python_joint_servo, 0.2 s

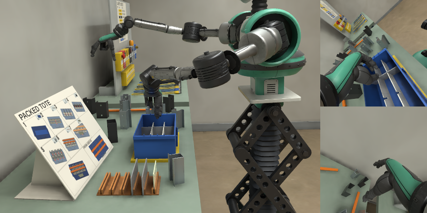R joints 90 39 -72 52 64 -56 19, 726 -349 331, 20 -2 -98, 97 -9 21, 96, tips 15 -12 123, 23 106 124, 6 106 125, -10 40 66, -21 39 59. L joints 73 44 -87 100 103 -51 -46, 428 36 119, 1 -6 -100, 1 100 -6, 12, tips 15 -33 125, 24 -60 126, 6 -61 126, -10 -40 66, -22 -39 59. Torso joints 357. Base. Camera 329 1396 507, 6 -97 -25, -100 -5 -4
right.servo_j([1.578, 0.688, -1.260, 0.909, 1.109, -0.976, 0.337])
right.gripper.move(0.096)
right.move_thumb(0.015, -0.012, 0.123)
right.move_index(0.023, 0.106, 0.124)
right.move_middle(0.006, 0.106, 0.125)
right.move_ring(-0.010, 0.040, 0.066)
right.move_little(-0.021, 0.039, 0.059)
left.servo_j([1.272, 0.773, -1.514, 1.740, 1.789, -0.885, -0.808])
left.gripper.move(0.012)
left.move_thumb(0.015, -0.033, 0.125)
left.move_index(0.024, -0.060, 0.126)
left.move_middle(0.006, -0.061, 0.126)
left.move_ring(-0.010, -0.040, 0.066)
left.move_little(-0.022, -0.039, 0.059)
torso.move(0.357)
base.move(0.000, 0.000, 0.000)

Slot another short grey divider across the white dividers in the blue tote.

right.servo_j([1.578, 0.689, -1.261, 0.911, 1.109, -0.976, 0.338])
right.move_middle(0.005, 0.106, 0.125)
right.move_ring(-0.010, 0.041, 0.066)
right.move_little(-0.021, 0.038, 0.060)
left.servo_j([1.287, 0.794, -1.506, 1.765, 1.787, -0.892, -0.777])
left.gripper.move(0.018)
left.move_thumb(0.015, -0.028, 0.125)
left.move_index(0.024, -0.065, 0.126)
left.move_middle(0.006, -0.066, 0.126)
left.move_ring(-0.010, -0.041, 0.066)
left.move_little(-0.022, -0.040, 0.059)
